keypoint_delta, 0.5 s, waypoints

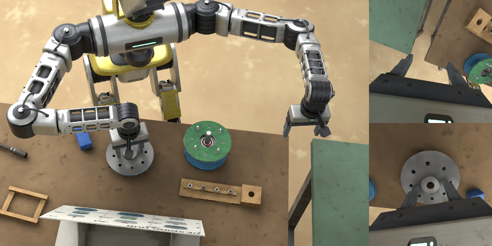R -82 1619 910, 0 100 0, -96 0 -29, 60. L 436 1496 924, 0 100 0, -100 0 -10, 85. Base. Camera 2466, 5 84 53, 100 -6 0

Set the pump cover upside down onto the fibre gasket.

R501509500509500503489500497 L500500500500500500500500500 B500500500
